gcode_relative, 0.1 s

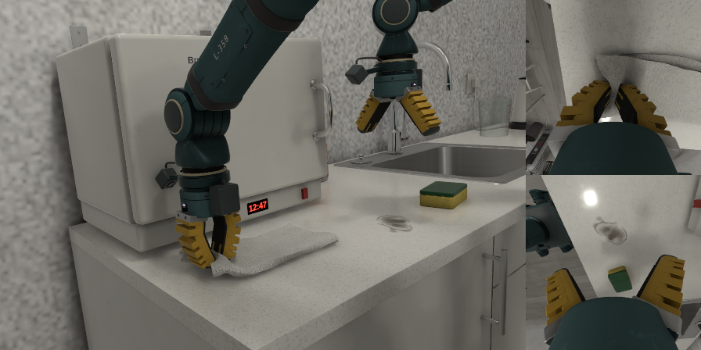R 600 -23 157, 1 0 -100, 100 -3 1, 87. L 666 322 26, 0 -1 -100, 1 -100 1, 6. Camera 170 618 244, 77 -61 -19, -63 -77 -7

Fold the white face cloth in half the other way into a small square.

T2 G91 G1 X0.2 Y-7.7 Z15.6 A0.3 B0.2 C-0.3 S6.7
